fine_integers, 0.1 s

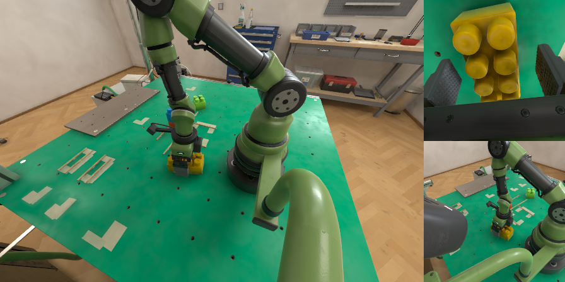R 211 68 44, 10 2 -99, 27 -96 0, 94. Camera 29 304 409, 26 -66 -71, -93 -36 0
21147,6846,4371,-30979,-4215,-1588,9379

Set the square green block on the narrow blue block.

21658,5351,8752,-30984,-4438,-1597,9379
